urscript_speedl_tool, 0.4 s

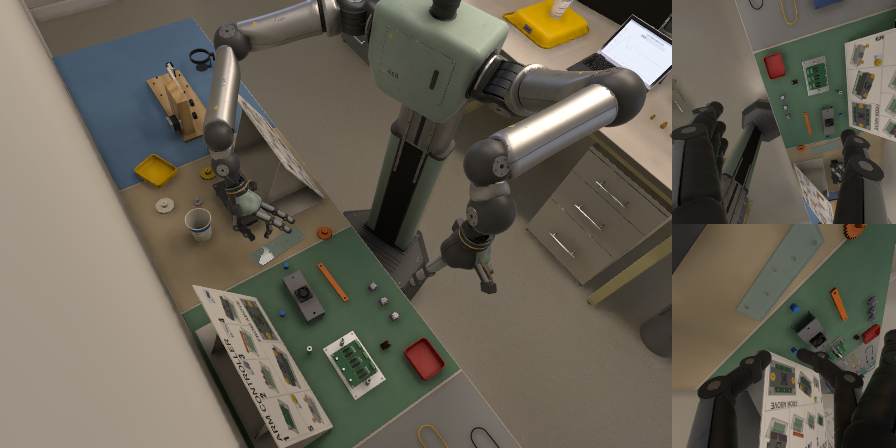R -129 1163 688, 35 85 -40, 92 -38 0, 28, tips 0 -23 145, 23 103 129, 0 22 147, -23 103 129. L 300 833 417, 0 100 0, -97 0 -23, 126, tips 0 76 145, 23 -74 147, 0 -74 147, -23 -74 147. Base. Camera 2160, 7 84 53, 100 -8 0

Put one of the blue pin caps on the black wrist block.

speedl(in_tool([-0.032, 0.116, 0.151, 0.70, 0.83, -0.34]), a=5) # right
rq_move(199) # right
set_thumb([0.000, 0.000, 0.000]) # right
set_index([0.000, 0.000, 0.000]) # right
set_middle([0.000, 0.000, 0.000]) # right
set_ring([0.000, 0.000, 0.000]) # right
speedl(in_tool([0.003, -0.003, 0.001, 0.00, 0.00, 0.00]), a=5) # left
rq_move(0) # left
set_thumb([0.000, 0.000, 0.000]) # left
set_index([0.000, 0.000, 0.000]) # left
set_middle([0.000, 0.000, 0.000]) # left
set_ring([0.000, 0.000, 0.000]) # left
set_base([0.000, 0.000, 0.000])
